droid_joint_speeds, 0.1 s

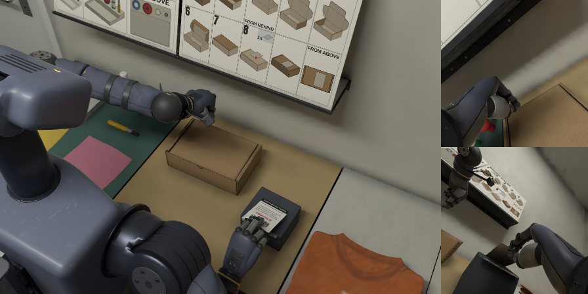R joints -20 45 -45 113 71 70 -55, 386 -227 117, 95 -6 -30, 30 -1 95, 0, tips 14 41 123, 23 52 125, 6 52 125, -10 43 56, -22 42 51. L joints 77 25 -96 101 24 -72 92, 601 28 156, 24 -6 -97, -97 0 -24, 0, tips 7 -45 123, 18 -46 124, 6 -43 74, -10 -41 66, -21 -39 59. Torso joints 748. Base. Camera -189 -482 1135, 56 34 -76, 50 -87 -2

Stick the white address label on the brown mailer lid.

[-0.01, 0.02, 0.01, 0.04, 0.02, -0.01, -0.02, 1.00, 0.000, 0.000, 0.000, 0.000, 0.000, 0.000, 0.000, 0.000, 0.000, 0.000, 0.000, 0.000, 0.000, 0.000, 0.000, 0.00, 0.00, 0.00, 0.00, 0.00, 0.00, 0.00, 1.00, 0.000, 0.000, 0.000, 0.000, 0.000, 0.000, 0.000, 0.000, 0.000, 0.000, 0.000, 0.000, 0.000, 0.000, 0.000, 0.000, 0.000, 0.000, 0.00]
